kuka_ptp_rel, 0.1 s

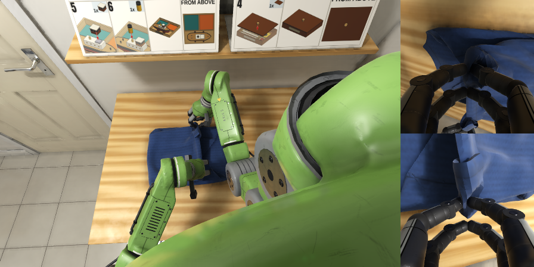R joints 17 -13 39 82 150 131 55, 467 -240 897, 13 26 -96, 40 87 29, 1, tips 18 -10 146, 18 7 145, -18 6 144, -18 -5 144. L joints -56 -17 20 108 154 104 89, 280 -148 902, 14 -41 -90, 44 84 -31, 1, tips 18 10 146, 18 -7 144, -18 -5 144, -18 6 144. Torso joints 793. Base. Camera 87 -34 1620, 40 -24 -89, -51 -86 0

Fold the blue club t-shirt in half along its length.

R: PTP_REL {A1 1.55, A2 1.04, A3 -0.71, A4 -2.11, A5 0.08, A6 0.06, A7 -1.94}
R: GRIP(0.0)
L: PTP_REL {A1 -1.54, A2 1.12, A3 -0.96, A4 -1.66, A5 0.33, A6 -2.13, A7 2.20}
L: GRIP(0.0)
